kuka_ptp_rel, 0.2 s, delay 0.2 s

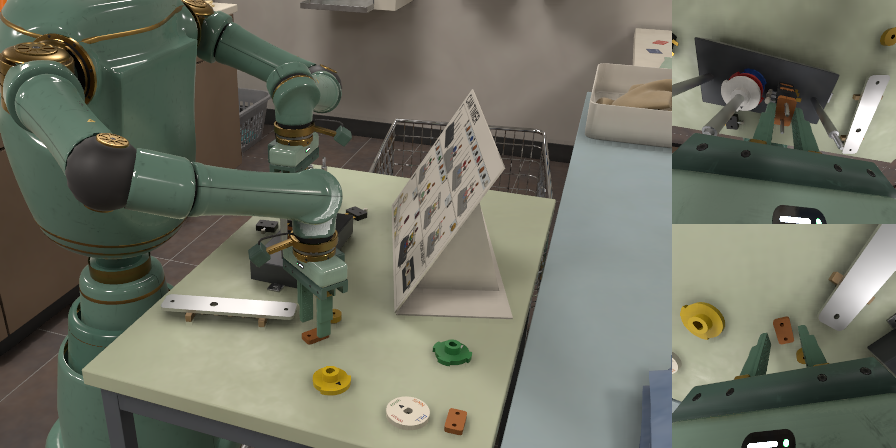R joints 90 45 -101 91 -122 87 -27, 516 -255 31, 0 0 -100, -77 64 0, 40. L joints 76 5 -73 98 120 -136 -46, 409 -36 119, 0 0 -100, -7 -100 0, 24. Torso joints 308. Base. Camera 814 -1149 662, -26 86 -44, 96 29 0

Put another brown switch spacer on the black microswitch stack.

L: PTP_REL {A1 -0.82, A2 0.11, A3 0.10, A4 -0.20, A5 -1.03, A6 0.17, A7 -0.70}
L: GRIP(10.5)
